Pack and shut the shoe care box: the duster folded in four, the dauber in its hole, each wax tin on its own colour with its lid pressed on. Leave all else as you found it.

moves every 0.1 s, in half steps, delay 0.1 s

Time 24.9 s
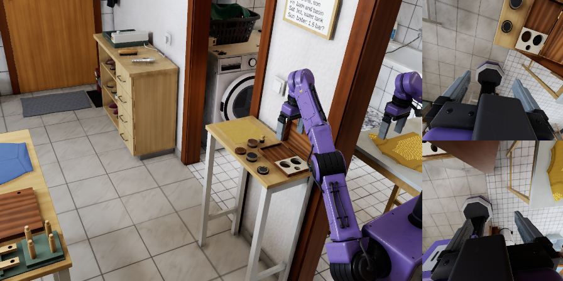C532 R686691582500600499583500556094e754671546 L585690565500600500584500555094e598669490

hold
R489502492500494500500 L499502496500508500500
R474508480500486500500 L500508488500522500500
R448514465500472500500 L501514478500542500500
R424520451500456500500 L501520465500562500500
R404526443500442500500e453494531 L500526459500574500500
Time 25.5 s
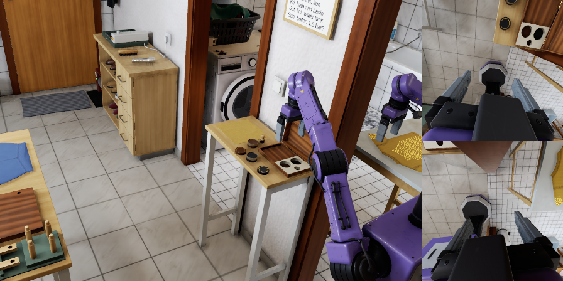C532 R681693578501600499577500564094e752671547 L585691563500600500591500542094e597666486

R390530438500432500500e437494538 L503528458500582500500
R382532441500428500500e426494542 L504528460500584500500
R381532444500424502500e416494540 L506528460500586500500
R382532451500424502500e412498539 L505528458500584500500
R386532458498422502500e406504538 L503528456500584500500
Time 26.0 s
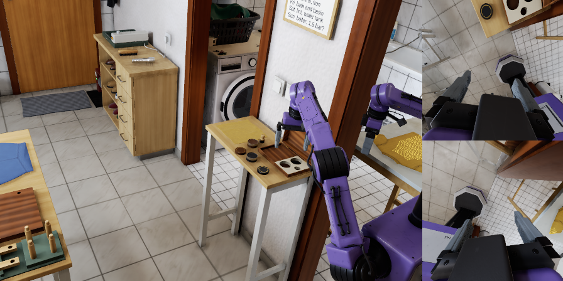C532 R657700566502600500533499594094e736668555 L586698554499600500598501479094e590656471

R387528464500422502500e403508535 L501528455500584500500
R387524472500422502500e400514530 L501530457500586500500
R390522477500424502500e397518525 L503530458498584500500
R393522482500424502500e397524521 L502528460498584500500
R407520485500434502500e409524516 L503524464498574500500
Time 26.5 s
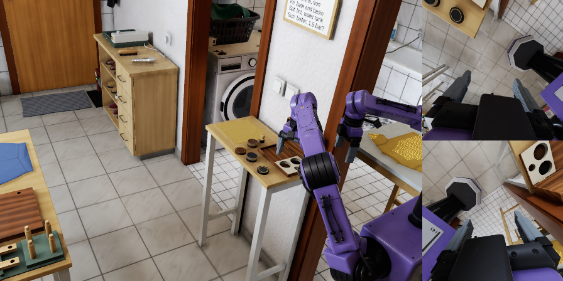C532 R636704561502600500484500599094e719670560 L586704546499600500573501431094e582655463

R424516490500446502500 L502520472500560500500
R450510496500464502500 L502514480500540500500
R474504499 L502508488500522500500
hold
hold
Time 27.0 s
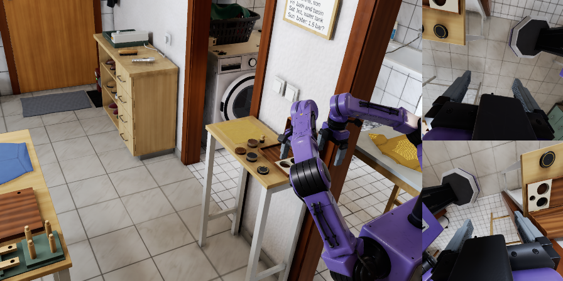C532 R624707559501600500455500589094e705673562 L586707541500600500545501411094e575657458

hold
hold
B500500501
B500500506
R500500500 B500500514
B500500525
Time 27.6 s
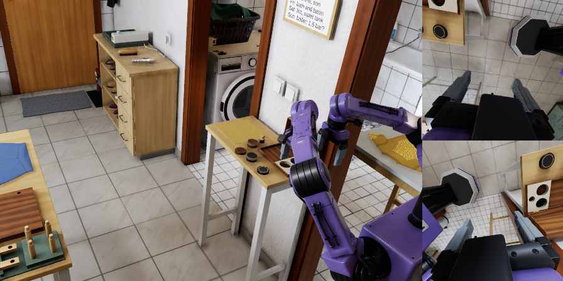C532 R623707559501600500454500589094e703674563 L586707540499600500545500411094e575657456

R496500497 L496500497 B500500535
B500500544
B500500552
B500500560
B500500566
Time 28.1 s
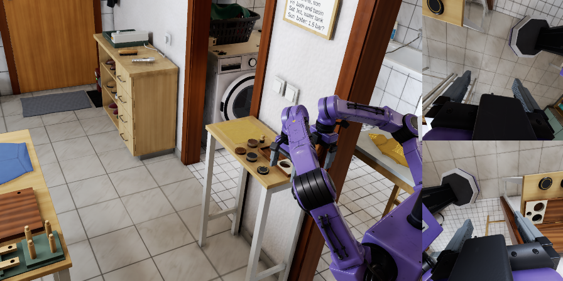C532 R607707550501600500441500581094e683674566 L573707526499600500559500419094e576657439

R498500498 L498500498 B500500571
B500500576
B500500579
B500500581
R500498500500498500500 B500500582
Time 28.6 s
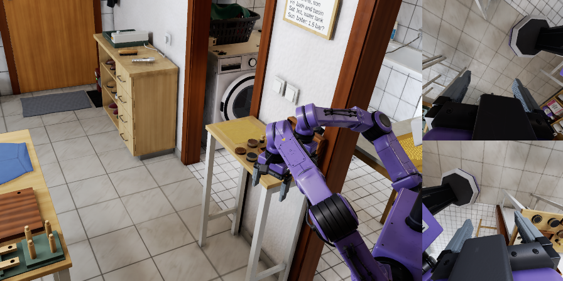C532 R586707530501600501423500564094e658674566 L559707499500600500577500436094e582657418

R500498500 B500500582
B500500580
B500500578
B500500574
B500500568
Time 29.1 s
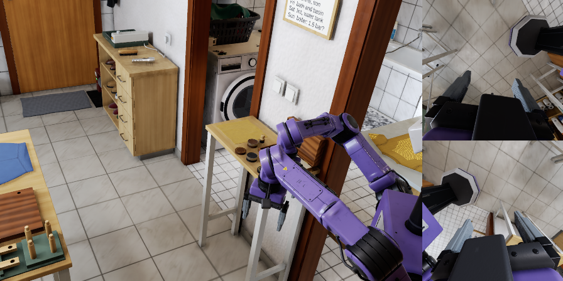C532 R566707498500600501406500535094e620674554 L551707460500600500593500464094e600657389

B500500561
B500500554
R502500502 B500500546
B500500537
R502500502500502500500 B500500528
